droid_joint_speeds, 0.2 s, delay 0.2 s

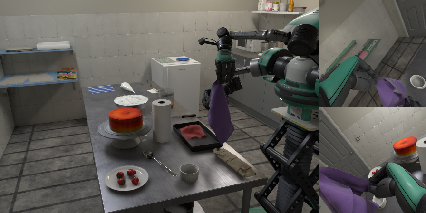R joints 64 51 -73 130 7 -64 149, 513 -34 1160, 55 75 -37, 81 -59 0, 0, tips 16 38 125, 23 50 126, 4 48 126, -12 47 121, -28 49 109. L joints 134 0 -114 71 97 -111 117, 502 36 1288, 8 15 -99, -44 -88 -17, 0, tips 16 -40 125, 21 -52 126, 4 -46 125, -13 -47 121, -28 -49 109. Torso joints 351. Base. Camera 1100 1073 1594, -28 -90 -34, -95 30 -1

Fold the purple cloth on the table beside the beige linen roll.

[0.12, 0.10, 0.06, 0.02, 0.30, 0.16, -0.21, 1.00, 0.000, 0.000, 0.000, 0.000, 0.000, 0.000, 0.000, 0.000, 0.000, 0.000, 0.000, 0.000, 0.000, 0.000, 0.000, 0.06, 0.12, 0.03, 0.12, -0.05, 0.06, -0.12, 1.00, 0.000, 0.000, 0.000, 0.000, 0.000, 0.000, 0.000, 0.000, 0.000, 0.000, 0.000, 0.000, 0.000, 0.000, 0.000, 0.000, 0.000, 0.000, 0.00]
